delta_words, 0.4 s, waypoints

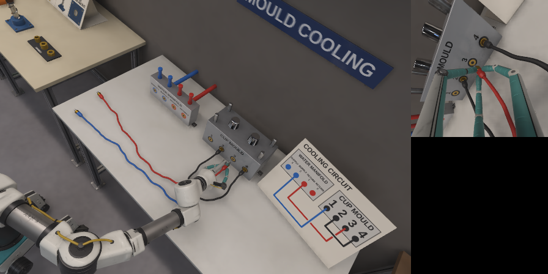R 260 976 543, 61 46 65, -32 89 -34, 15, tips 0 -13 198, 13 5 199, -13 5 199. Base. Camera 1030, 14 81 57, 98 -18 0

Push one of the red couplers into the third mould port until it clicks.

R right 6 up 1 away 12 tipnear 2 cw 1 tipleft 2 close 14t500502500i491497497m508497498 B500500500
